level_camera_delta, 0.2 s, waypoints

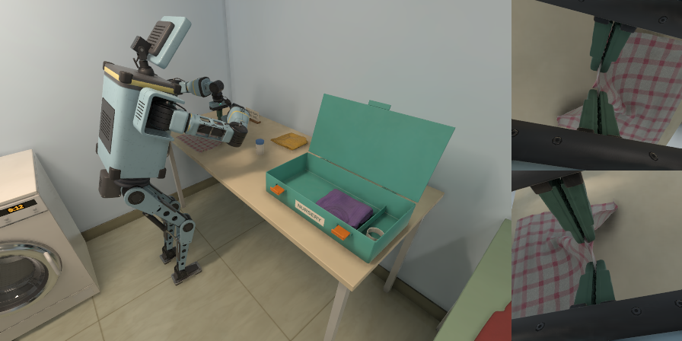R -217 642 1538, -46 67 59, 79 0 61, 2. L -248 613 1571, 0 100 0, -79 0 -61, 2. Base. Camera 1547, -1 55 84, 100 2 0

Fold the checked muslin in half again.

R500500500500500500498 L500500500500500500536 B500500500
